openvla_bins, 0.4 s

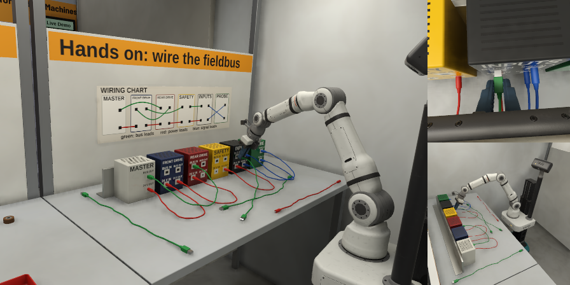R 140 66 1649, -39 77 50, 68 -13 72, 14. Base. Camera 510, 6 -98 -21

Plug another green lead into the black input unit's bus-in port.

121 126 135 128 128 129 1 128 128 128
